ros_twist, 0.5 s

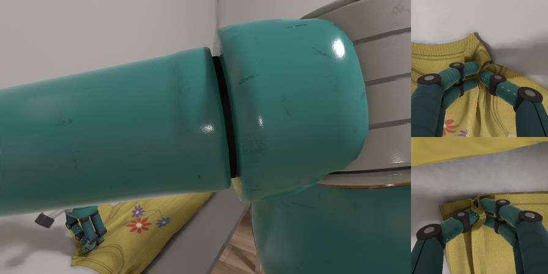R 479 -205 796, -2 0 -100, -100 0 2, 0, tips 0 -8 143, 12 9 145, -12 8 145. L 483 168 796, -2 0 -100, 100 0 -2, 0, tips 0 8 143, 12 -8 145, -12 -9 145. Base. Camera 35 423 1229, 44 -82 -37, -88 -47 -1

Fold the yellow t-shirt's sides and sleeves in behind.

right_twist: {linear: {x: -0.002, y: -0.001, z: 0.000}, angular: {x: 0.00, y: 0.00, z: 0.00}}
right_gripper: {position: 0.000}
right_thumb: {thumb_x: 0.000, thumb_y: 0.019, thumb_z: -0.012}
right_index: {index_x: 0.000, index_y: -0.015, index_z: -0.008}
right_middle: {middle_x: 0.000, middle_y: -0.017, middle_z: -0.008}
left_twist: {linear: {x: -0.003, y: -0.001, z: 0.000}, angular: {x: 0.00, y: 0.00, z: 0.00}}
left_gripper: {position: 0.000}
left_thumb: {thumb_x: 0.000, thumb_y: -0.014, thumb_z: -0.008}
left_index: {index_x: 0.000, index_y: 0.011, index_z: -0.006}
left_middle: {middle_x: 0.000, middle_y: 0.011, middle_z: -0.006}
cmd_vel: {linear: {x: 0.000, y: 0.000}, angular: {z: 0.000}}
